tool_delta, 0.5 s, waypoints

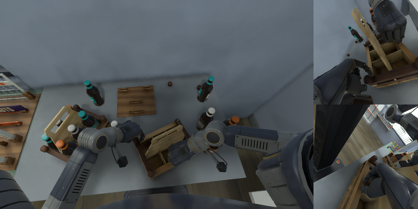R 86 687 123, -5 99 9, -89 -1 -45, 0, tips 15 37 124, 16 58 126, 6 44 74, -9 40 67, -21 39 59. L -94 661 202, 0 100 1, -75 1 -66, 6, tips -1 -32 124, 32 -61 125, 7 -45 70, -10 -42 62, -22 -40 56. Base. Head -6 60. Camera 774, 0 87 50, 100 0 0

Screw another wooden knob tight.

R502497509501500500501t499499500i500501501m500500500l500500500 L500500500500500500508t519505500i482496500m500500499l500500500 B500500500 E500500
